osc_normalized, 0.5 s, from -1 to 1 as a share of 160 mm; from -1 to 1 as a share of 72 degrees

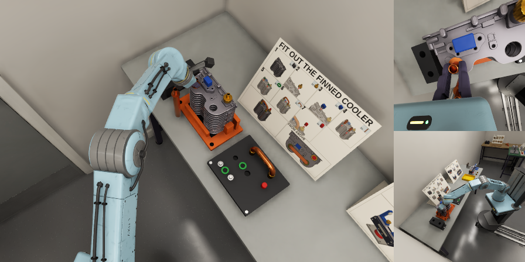R 783 37 200, 35 -34 -87, -70 -71 -1, 15. Base. Camera 233 -139 1081, 40 12 -91, 30 -95 0

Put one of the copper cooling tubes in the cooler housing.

[-0.003, -0.003, -0.019, -0.001, 0.003, 0.000, 1.00, 0.000, 0.000, 0.000]
